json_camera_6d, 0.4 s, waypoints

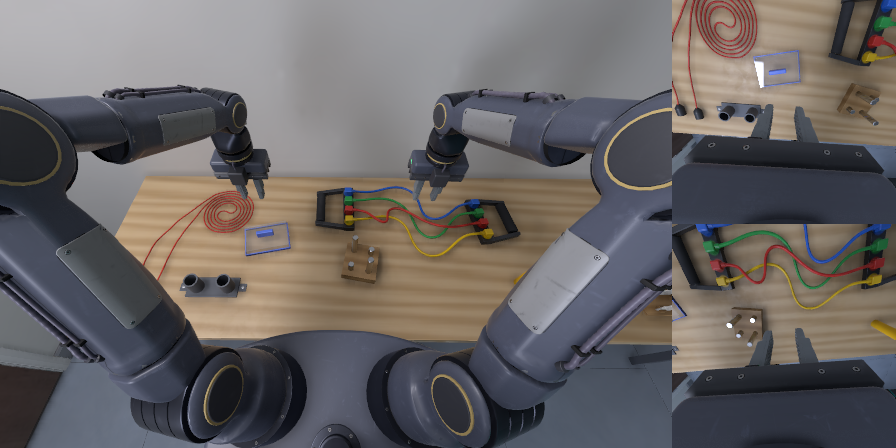R 214 -71 672, 0 55 84, 100 4 -2, 32. L -202 -75 674, 0 55 84, 100 1 -1, 30. Base. Camera 786, 0 -55 -84
{"right": {"position": [0.214, -0.071, 0.672], "rotation": [0.040, -0.836, 0.547, 0.999, 0.036, -0.018], "gripper": 0.032}, "left": {"position": [-0.202, -0.075, 0.674], "rotation": [0.017, -0.836, 0.548, 1.000, 0.015, -0.009], "gripper": 0.030}, "base": [0.000, 0.000, 0.000]}

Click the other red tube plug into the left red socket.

{"right": {"position": [0.216, -0.070, 0.671], "rotation": [0.018, -0.835, 0.550, 1.000, 0.016, -0.009], "gripper": 0.032}, "left": {"position": [-0.202, -0.075, 0.675], "rotation": [0.017, -0.836, 0.548, 1.000, 0.014, -0.010], "gripper": 0.030}, "base": [0.000, 0.000, 0.000]}
